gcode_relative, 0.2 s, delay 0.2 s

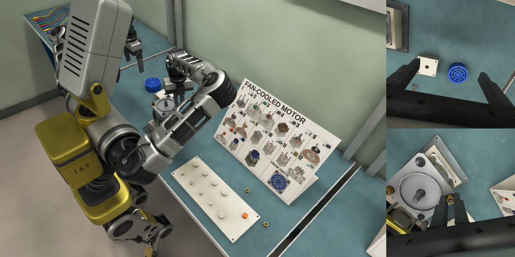R 377 31 178, 0 1 -100, 91 -41 0, 12. L 352 334 226, 0 -1 -100, 0 100 -1, 110. Base. Camera -79 -614 863, 43 53 -73, 77 -64 0

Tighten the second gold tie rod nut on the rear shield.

T1 G91 G1 X0.3 Y0.0 Z-0.3 A-0.1 B0.2 C-23.6 S7.4
